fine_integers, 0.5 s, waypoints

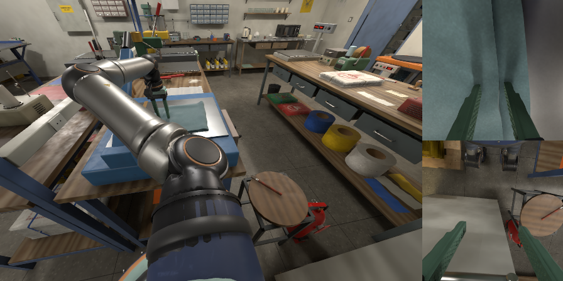R 347 26 1166, 0 0 -100, 0 100 0, 80. L -75 704 978, 2 0 -100, -100 7 -2, 34. Camera 54 82 1351, 13 73 -67, 99 -17 0
34651,2627,116563,-3,-31412,-31,8000,-7468,70412,97799,-21252,22899,-273,3421

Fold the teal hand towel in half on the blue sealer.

34638,2672,116538,-4,-31414,-16,8000,-6492,70327,97480,-21262,22884,-229,2328
